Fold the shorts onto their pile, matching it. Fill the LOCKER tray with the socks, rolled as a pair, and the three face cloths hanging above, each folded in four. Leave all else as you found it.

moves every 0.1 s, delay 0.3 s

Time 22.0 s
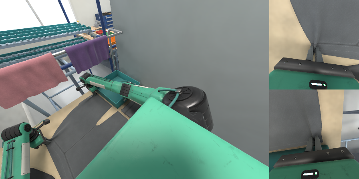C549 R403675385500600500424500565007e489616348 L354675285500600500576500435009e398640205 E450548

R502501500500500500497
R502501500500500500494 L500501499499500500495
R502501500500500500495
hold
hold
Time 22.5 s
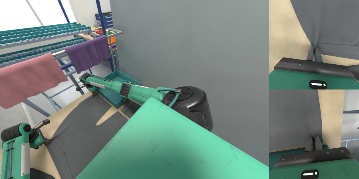C549 R403675385500600500424500565006e489616348 L354675285500600500576500435006e398640205 E450548

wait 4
R503494498502500502500 L502496497502500502500
R506487496504500504500 L504491496504500505500
R507485495506500507500 L505489496505500507500
R507487494507500508500 L505491496506500508500
R508490495507500508500 L504494496507500508500
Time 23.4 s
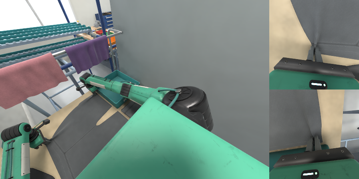C549 R403675385500600500424500565005e491617348 L354675285500600500576500435005e398640204 E450548

R507490495507500508500 L504496496507500508500
R506490494507500509500 L503495496507500509500e505506481
R506490494507500509500 L504495496507500509500
R507490494507500508500 L504495496508500509500
R507489493507500508500 L504494496508500509500
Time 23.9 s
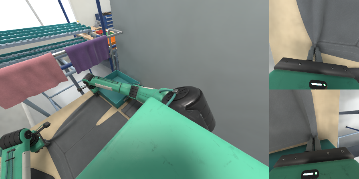C549 R407668382485598514426480564005e505623350 L357670283485598513575519436005e402645195 E450548

R510486491507500508500 L505493495507500508500
R513483489507500508500 L507492494506500508500
R516481487506500508500 L507491494507500508500
R517481486506500508500 L507491494507500508500
R516481486507500508500 L507492494507500508500
